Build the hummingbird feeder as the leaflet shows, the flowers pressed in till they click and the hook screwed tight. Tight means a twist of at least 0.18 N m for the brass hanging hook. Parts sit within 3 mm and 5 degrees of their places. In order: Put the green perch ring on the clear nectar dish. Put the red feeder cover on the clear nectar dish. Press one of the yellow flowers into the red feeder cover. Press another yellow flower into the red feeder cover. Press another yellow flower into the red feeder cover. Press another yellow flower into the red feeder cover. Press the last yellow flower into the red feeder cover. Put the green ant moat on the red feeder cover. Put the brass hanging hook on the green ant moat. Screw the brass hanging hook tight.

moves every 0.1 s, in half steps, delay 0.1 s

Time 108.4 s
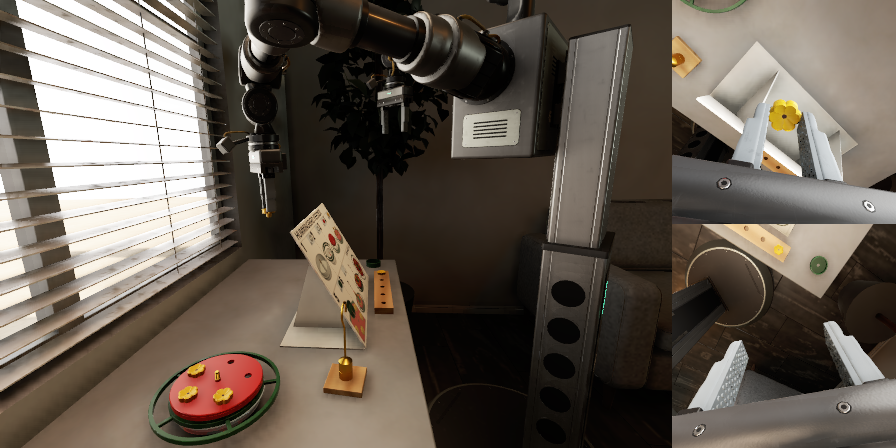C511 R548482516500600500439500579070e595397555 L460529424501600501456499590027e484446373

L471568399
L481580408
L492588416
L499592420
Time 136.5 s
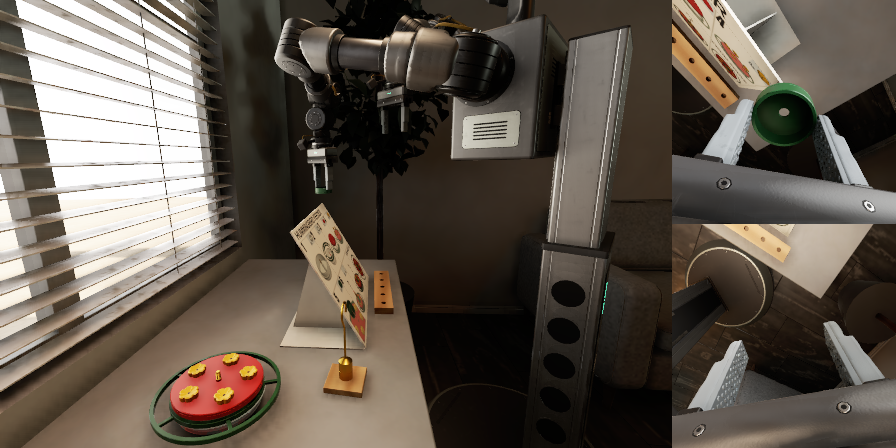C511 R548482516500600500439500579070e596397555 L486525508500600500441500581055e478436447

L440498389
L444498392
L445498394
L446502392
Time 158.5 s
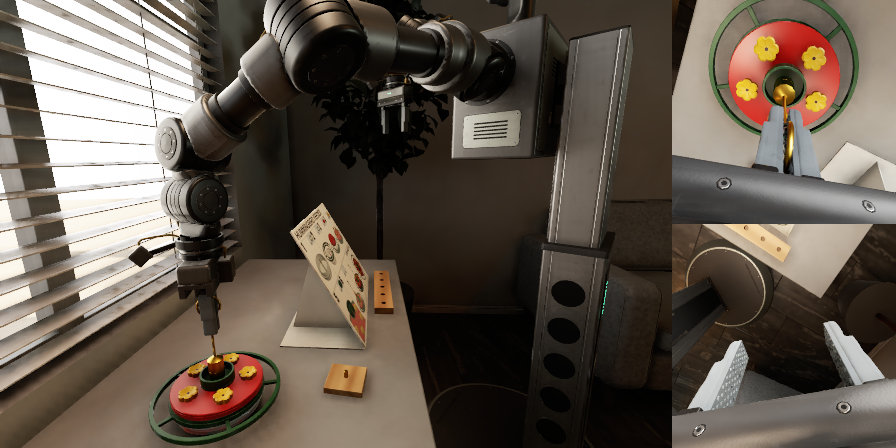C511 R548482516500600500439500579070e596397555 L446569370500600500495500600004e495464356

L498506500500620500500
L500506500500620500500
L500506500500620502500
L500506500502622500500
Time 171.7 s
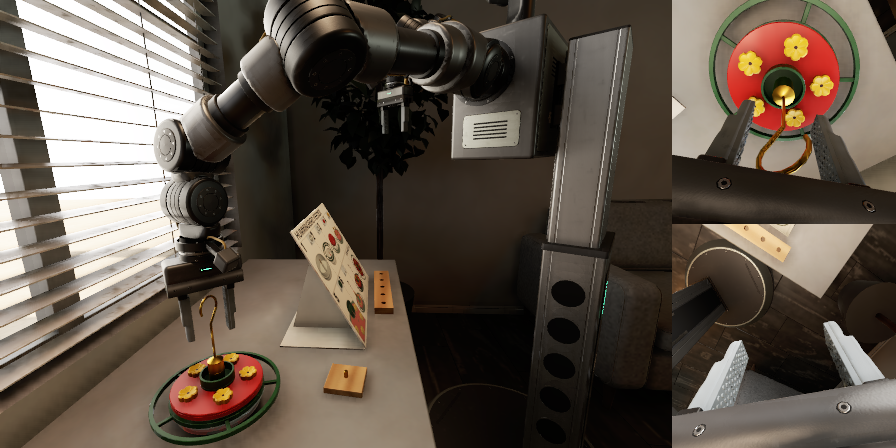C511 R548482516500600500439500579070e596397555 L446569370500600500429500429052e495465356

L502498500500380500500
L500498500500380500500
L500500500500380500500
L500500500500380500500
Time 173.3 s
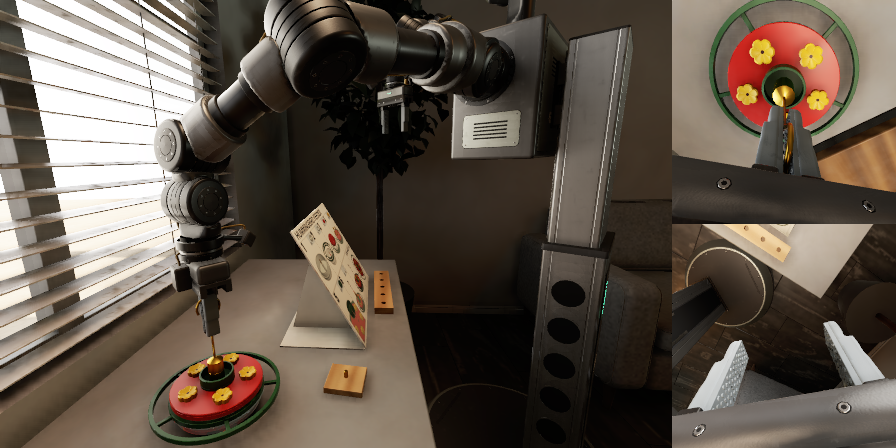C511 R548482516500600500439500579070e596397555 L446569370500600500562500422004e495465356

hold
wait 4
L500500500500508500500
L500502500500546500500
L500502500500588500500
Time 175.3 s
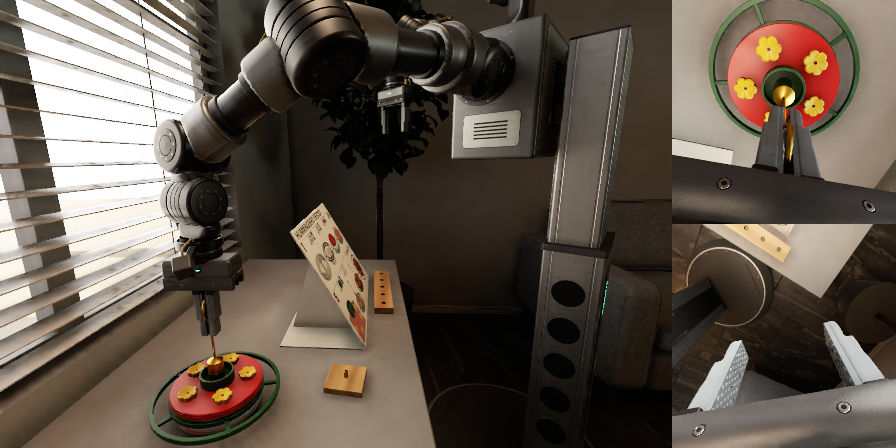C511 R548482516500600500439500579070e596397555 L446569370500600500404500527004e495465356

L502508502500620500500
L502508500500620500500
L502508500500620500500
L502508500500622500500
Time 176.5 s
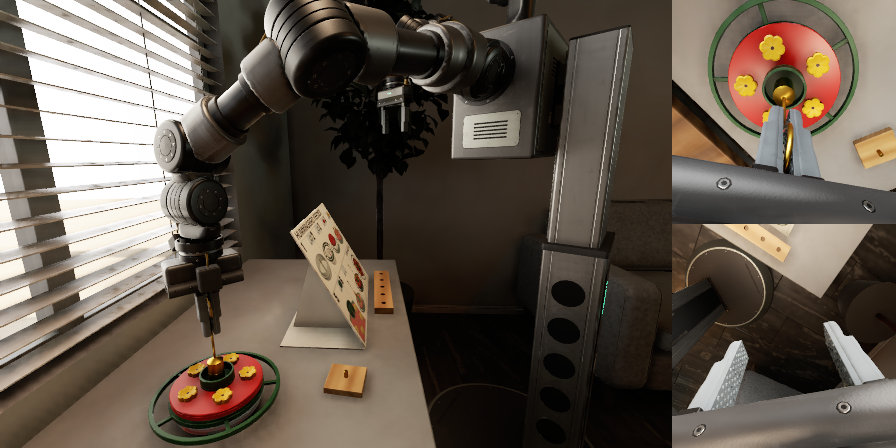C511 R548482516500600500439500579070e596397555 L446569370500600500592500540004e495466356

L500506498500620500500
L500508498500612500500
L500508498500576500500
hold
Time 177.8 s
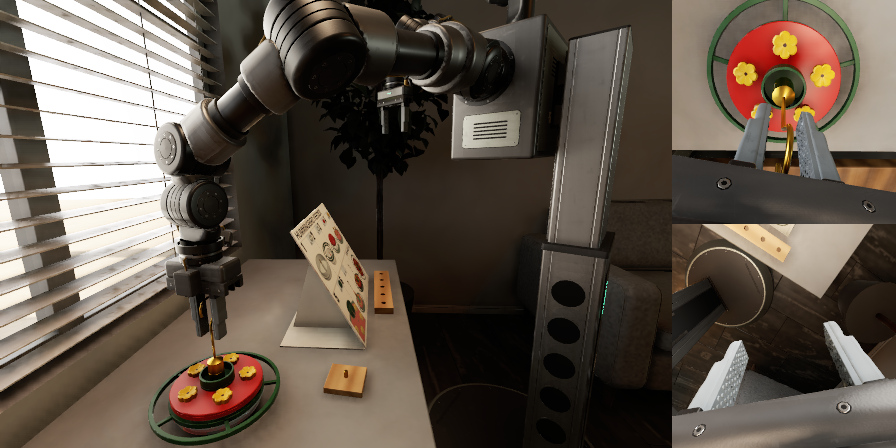C511 R548482516500600500439500579070e596397555 L446570370500600500595500468032e495466356

hold
hold
hold
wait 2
L500500502500474500500
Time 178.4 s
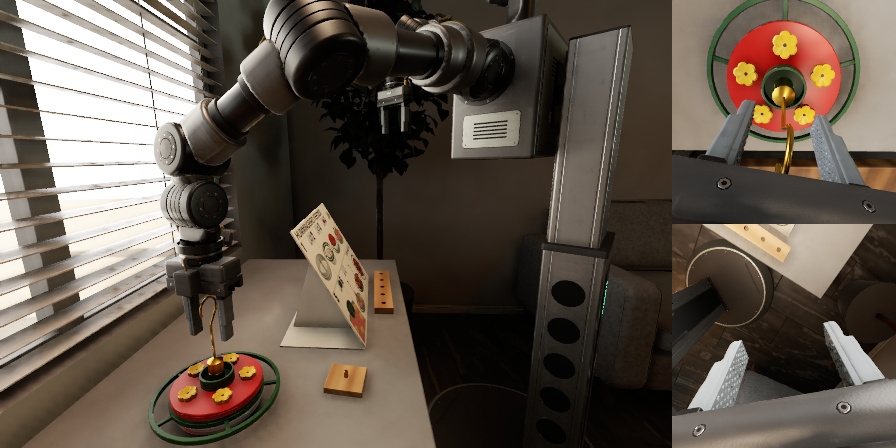C511 R548482516500600500439500579070e596397555 L446570370500600500595500468052e495466356

L500498502500432500500
L500498502500396500500
L500496500500382500500
L502498498500380500500
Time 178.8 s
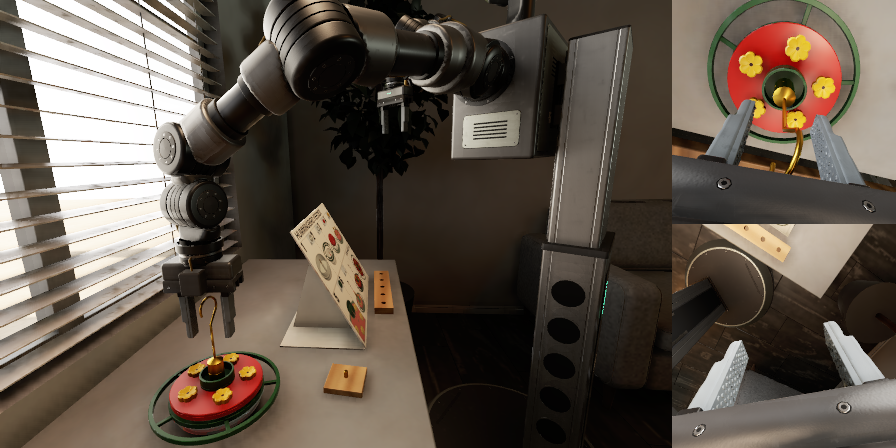C511 R548482516500600500439500579070e596397555 L446570370500600500599500516052e495466356

L502498498500380500500
L502498500500380500500
L500496502500382500500
L502498500500380500500
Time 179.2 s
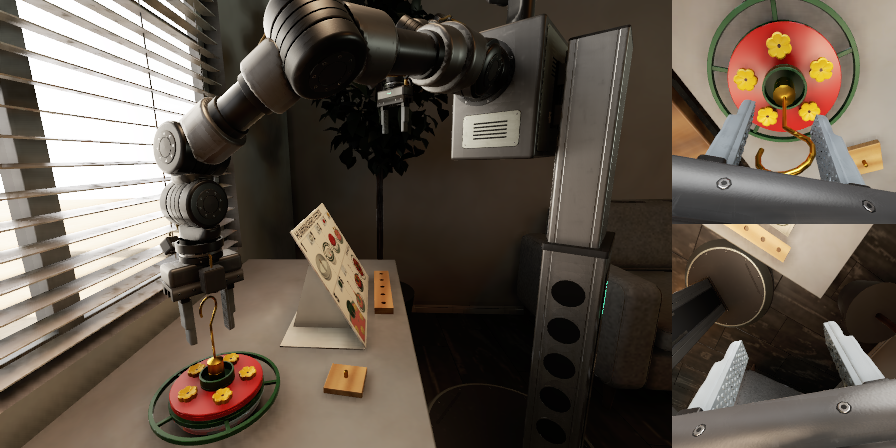C511 R548482516500600500439500579070e596397555 L446570370500600500564500576052e495466356

L502500500500378500500
L502500500500380500500
L500500500500380500500
L500500500500380500500
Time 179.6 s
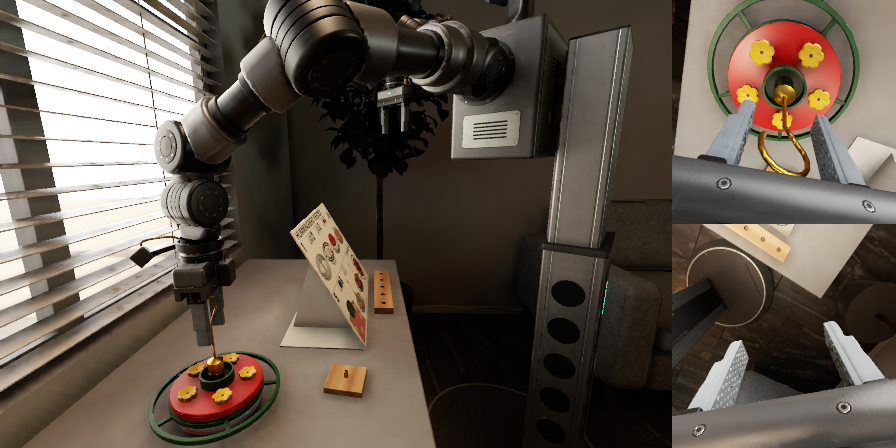C511 R548482516500600500439500579070e596397555 L446570370500600500488500599052e495465356

L500500500500380500500
L500500500500380500500
L500500500500382500500
L500500500500380500500
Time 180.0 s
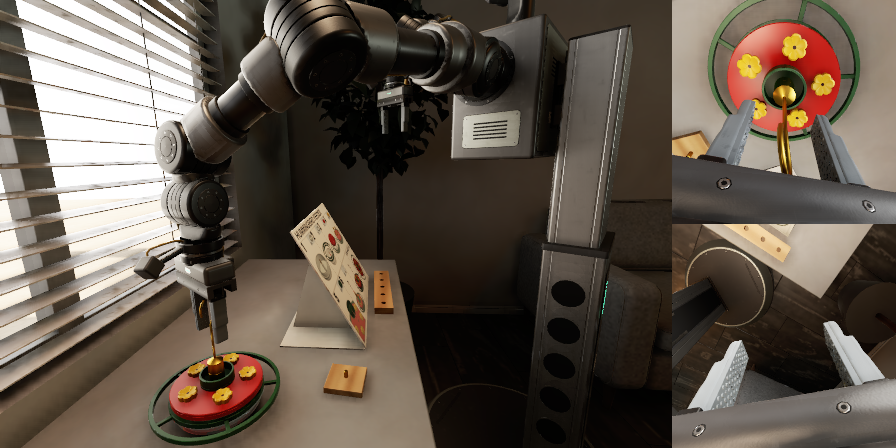C511 R548482516500600500439500579070e596397555 L446570370500600500420500559052e495465356

L502498500500380500500
L502498500500380500500
L500498500500380500500
L500500500500380498500
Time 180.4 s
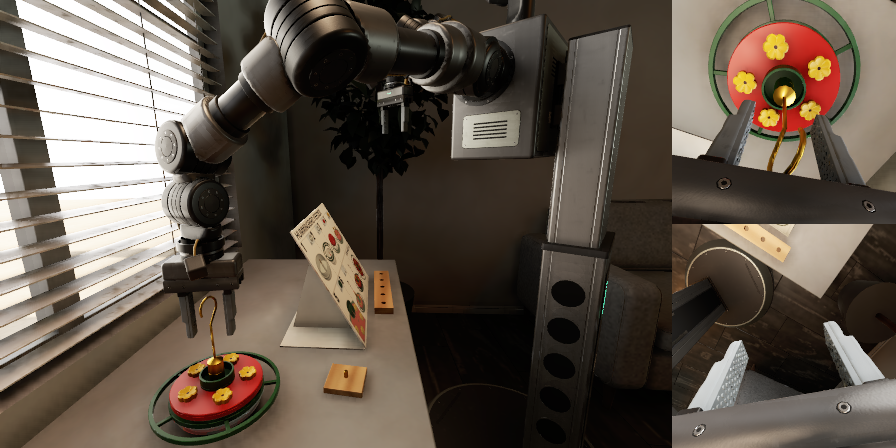C511 R548482516500600500439500579070e596397555 L446570370499600500402499482052e495465356

L500500500500382498500
L500502500500380500500
L500500500500380500500
L502498500500380500500
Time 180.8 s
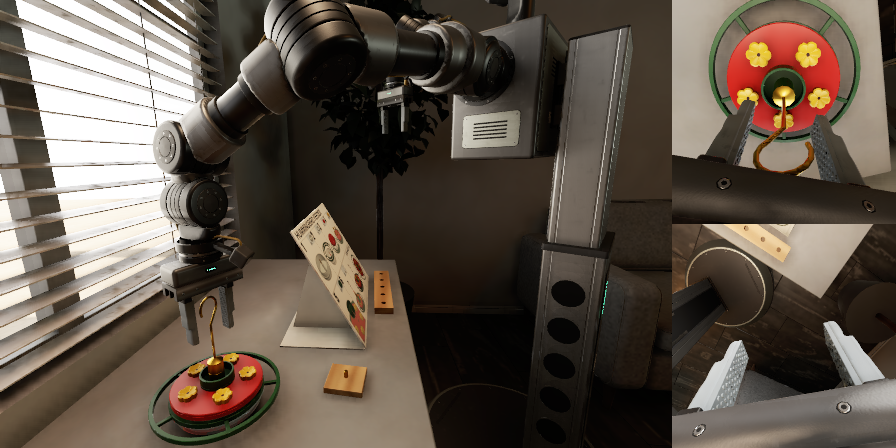C511 R548482516500600500439500579070e596397555 L446570370500600500446500416052e495466356

L502498500500380500500
L502500500500380500500
L500498502500380500500
L500498500500406500500
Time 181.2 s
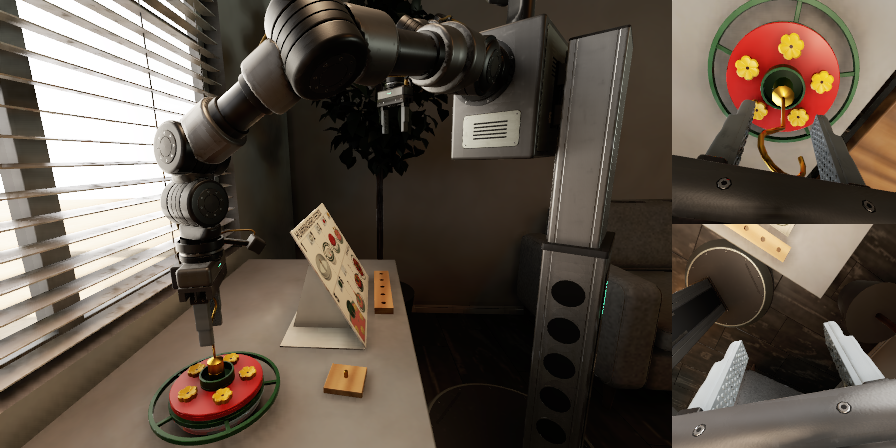C511 R548482516500600500439500579070e596397555 L446570370500600500525500403052e495466356

L500498500500448500500
hold
hold
L500500500
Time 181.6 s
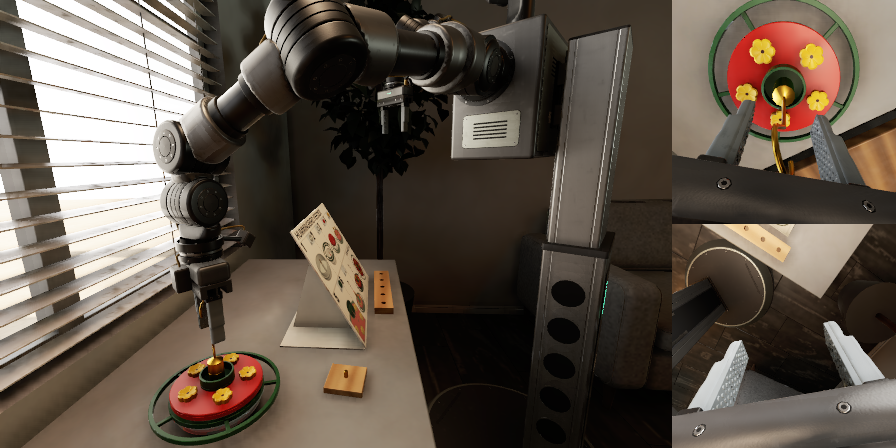C511 R548482516500600500439500579070e596397555 L446570370500600500564500423052e495466356

L500500500500502500460
L500500500500500500460
L500500500500500500460
L500500500500500500466
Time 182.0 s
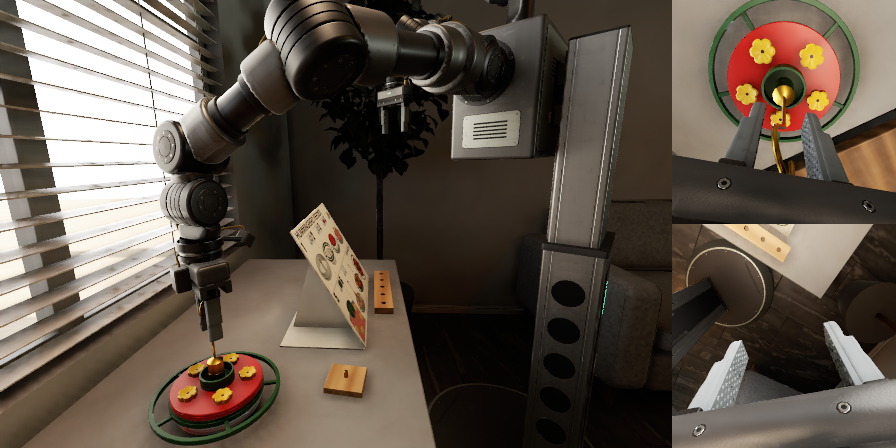C511 R548482516500600500439500579070e596397555 L446570370500600500564500423019e495466356

hold
hold
hold
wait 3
L502500500500506500500
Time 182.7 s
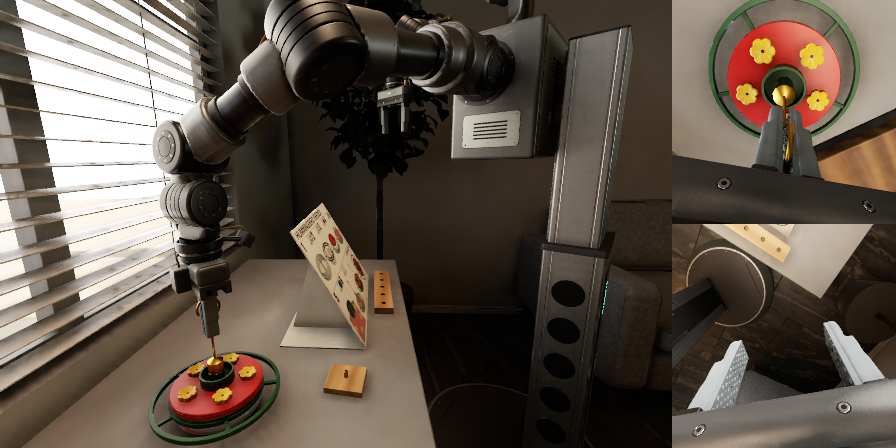C511 R548482516500600500439500579070e596397555 L446570370500600500563500423004e495466356

L502500500500540500500
L502502500500576500500
L502502500500598500500
L502504500500604500500
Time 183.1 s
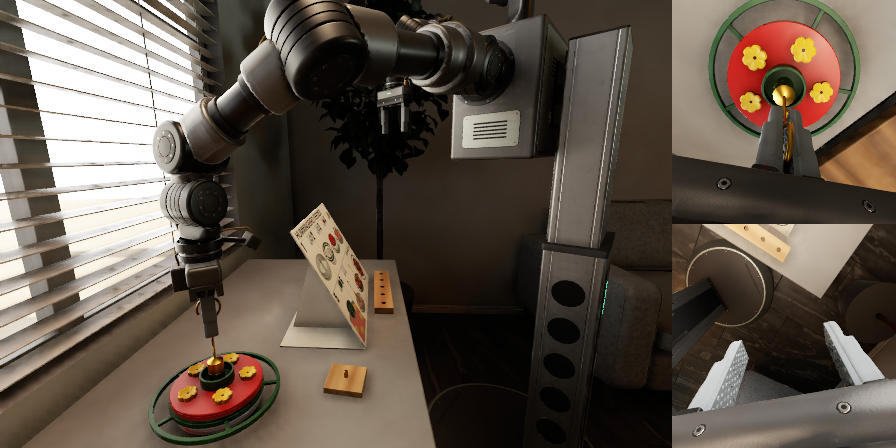C511 R548482516500600500439500579070e596397555 L446570370500600500527500404004e495466356

L502504500500606500500
L502506500500604500500
L502506500500604500500
L502506500500604500500
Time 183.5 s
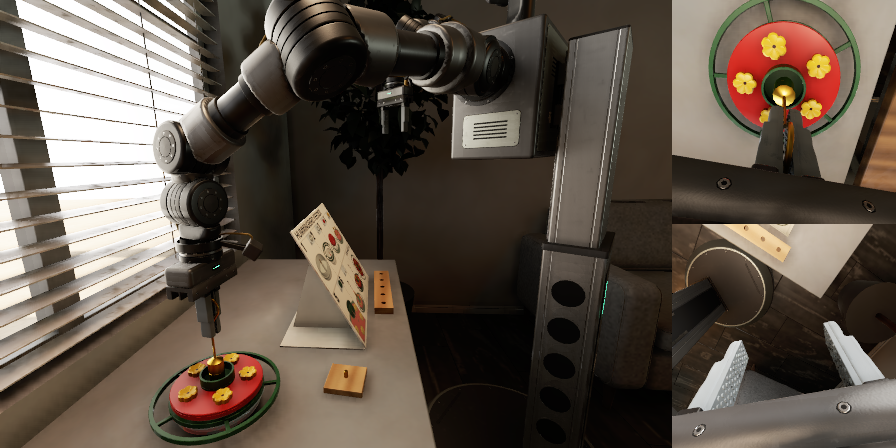C511 R548482516500600500439500579070e596397555 L446570370500600500465500406004e495466356

L502506500500606500500
L502506500500602500500
L500508500500582500500
L500510500500558500500
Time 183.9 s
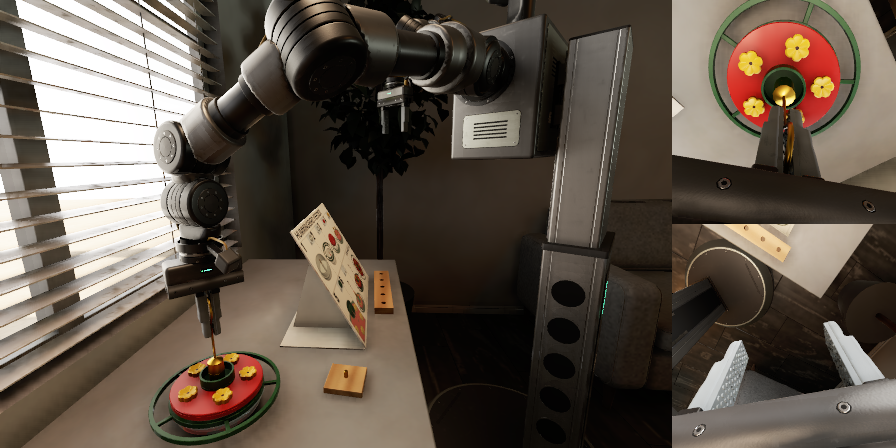C511 R548482516500600500439500579070e596397555 L446570370500600500411500455004e495466356

L500512500500546500500
L500512500500542500500
L500512500500542500500
L500512500500542500500
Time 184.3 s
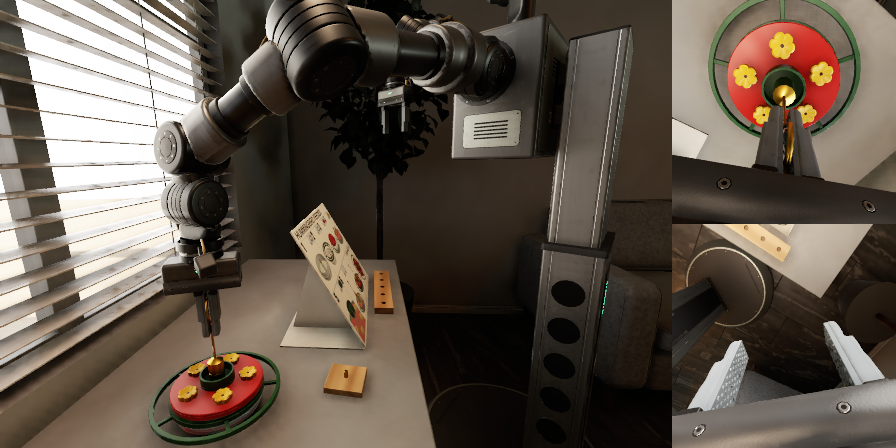C511 R548482516500600500439500579070e596397555 L446570370500600500402500480004e495467356

L500514500500544500500
L500514500500542500500
L500514500500528500500
hold
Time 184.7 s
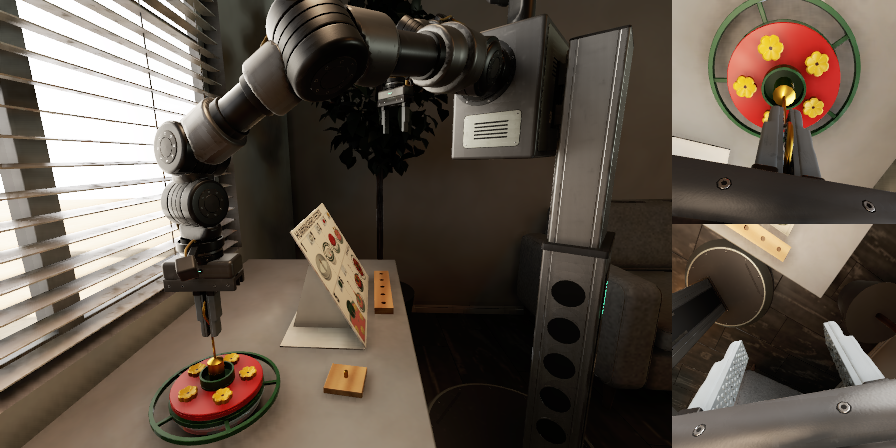C511 R548482516500600500439500579070e596397555 L446570370500600500400500508004e495467356

hold
hold
L500514500500502500540
L500514500500502500540
L500514500500502500540
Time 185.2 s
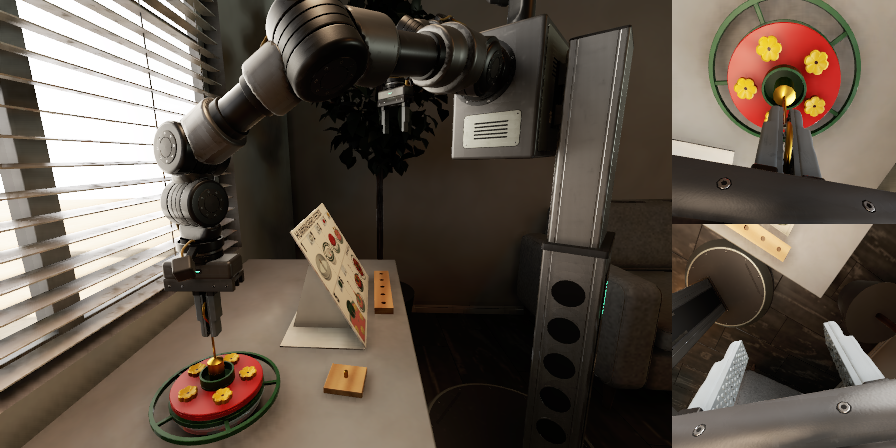C511 R548482516500600500439500579070e596397555 L446570370500600500400500509009e495467356

L498504498500500502536
hold
L502496500
hold
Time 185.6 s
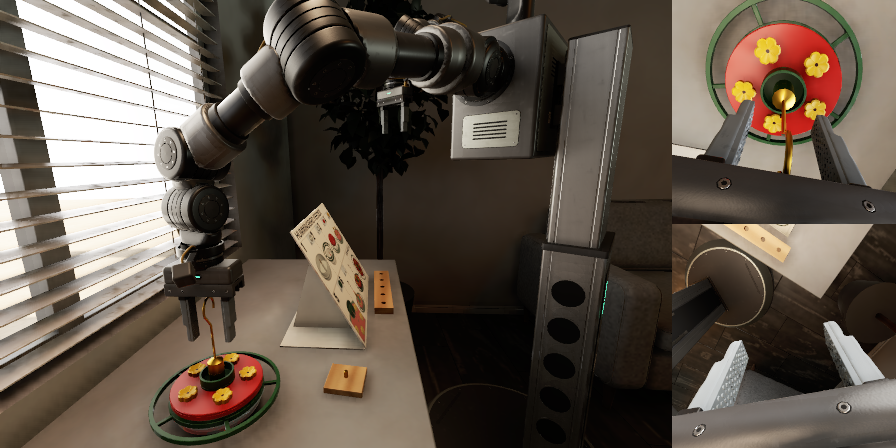C511 R548482516500600500439500579070e596397555 L446572370500600500400500510052e495467356

hold
hold
hold
L502484500
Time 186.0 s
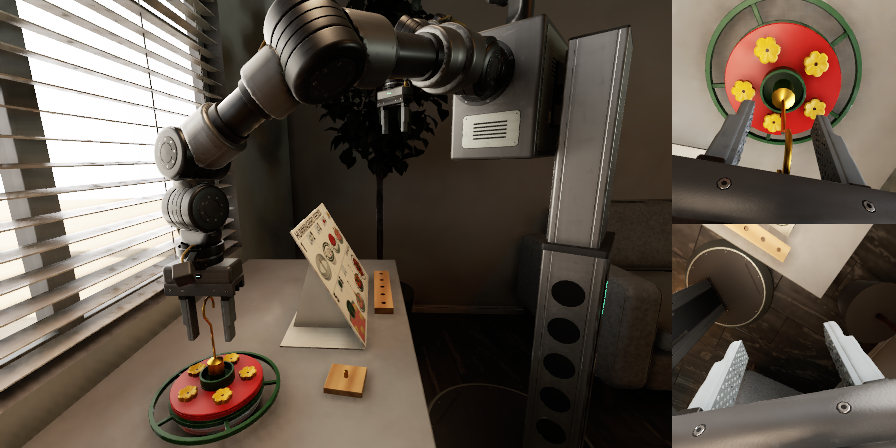C511 R548482516500600500439500579070e596397555 L446572370500600500400500510052e495467356

L502460500
L502428498
L502404498
L501396488
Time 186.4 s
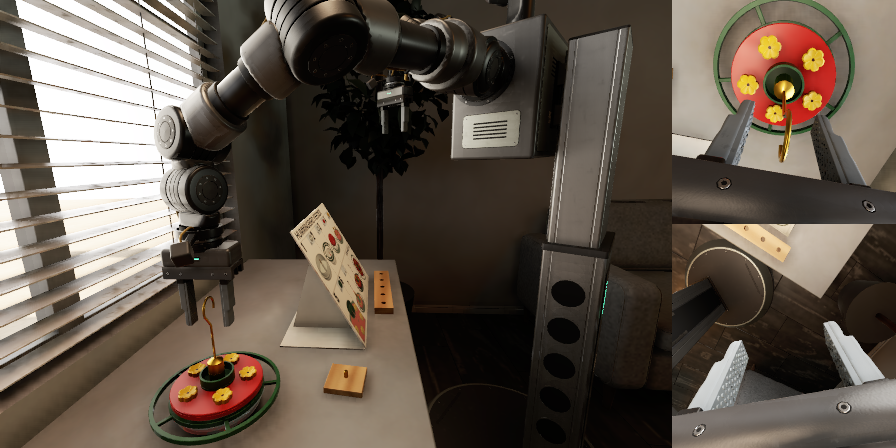C511 R548482516500600500439500579070e596397555 L446560370499600499400500510052e496457354

L500408473
L501432449
L496452423
L494468415
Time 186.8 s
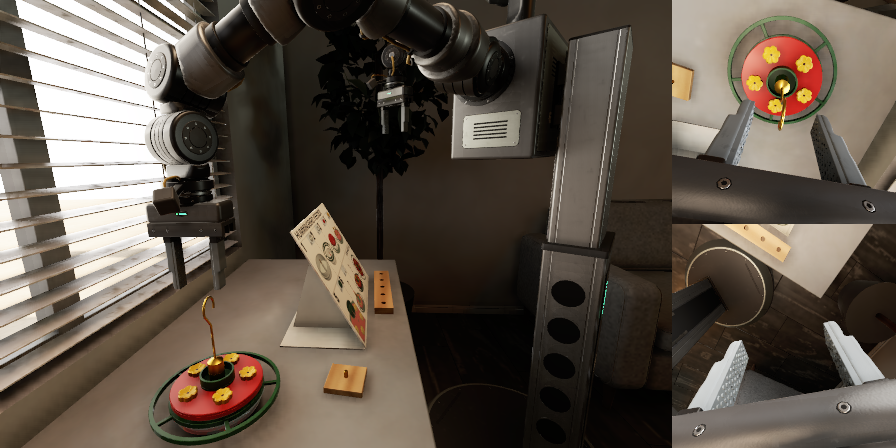C511 R548482516500600500439500579070e596397555 L446546363499600500400499510052e499447352

L494478425
L497486448
L499492475
hold
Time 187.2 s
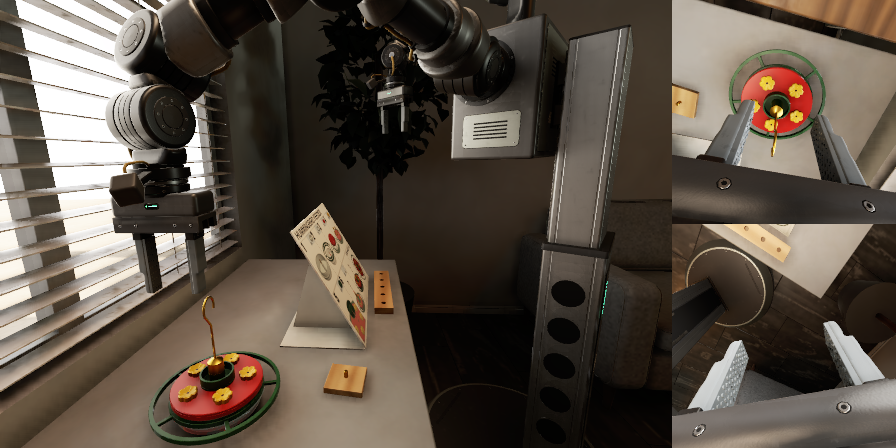C511 R548482516500600500439500579070e596397555 L445542350500600500400500510052e501442352

hold
hold
hold
hold
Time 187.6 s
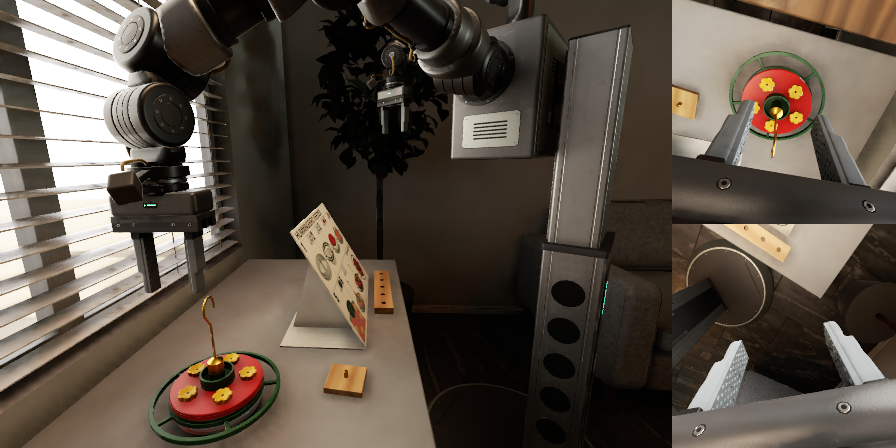C511 R548482516500600500439500579070e596397555 L445542349500600500400500510052e501442352

hold
hold
hold
hold
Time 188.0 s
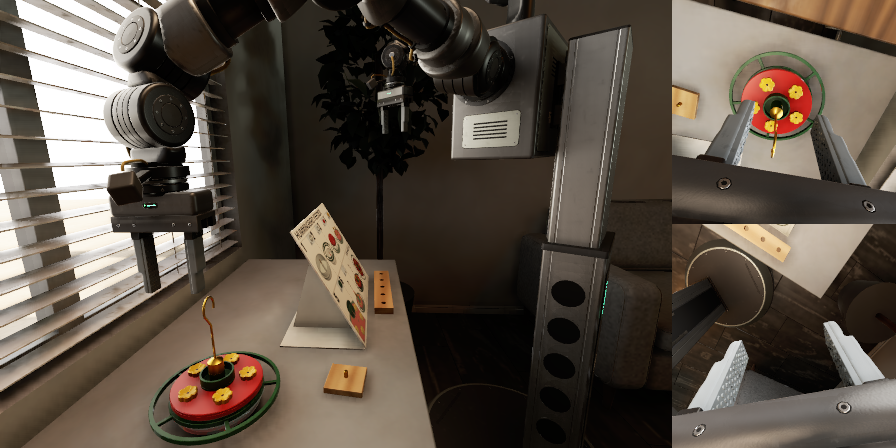C511 R548482516500600500439500579070e596397555 L445542349500600500400500510052e501442352

hold
hold
hold
hold
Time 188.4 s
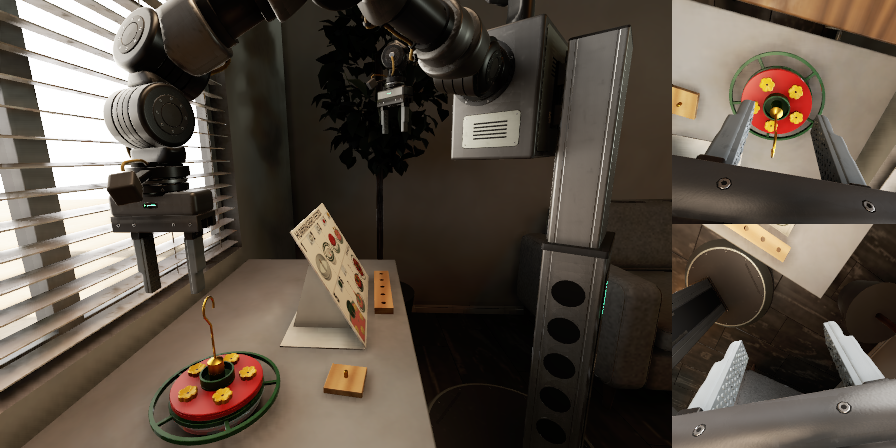C511 R548482516500600500439500579070e596397555 L445542349500600500400500510052e501442352

done
